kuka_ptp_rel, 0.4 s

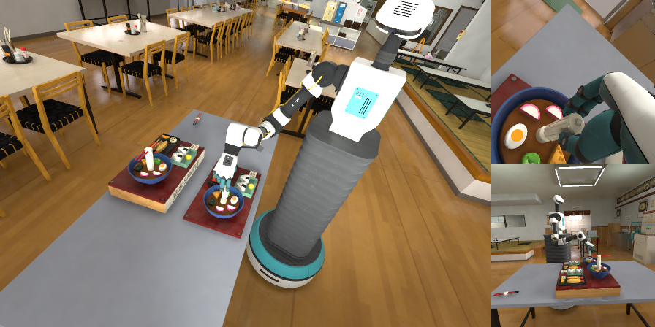R joints 8 26 106 33 -75 -9, 478 -322 926, 1 0 -100, 96 28 1, 17, tips 15 29 124, 24 61 125, 5 61 126, -10 42 56, -22 42 51. Torso joints 439. Base. Camera 1056 -29 1602, -71 -29 -64, -50 85 17

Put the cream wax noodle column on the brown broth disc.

PTP_REL {A1 -0.21, A2 -1.21, A3 -1.36, A4 -1.51, A5 1.43, A6 -0.74}
GRIP(2.0)
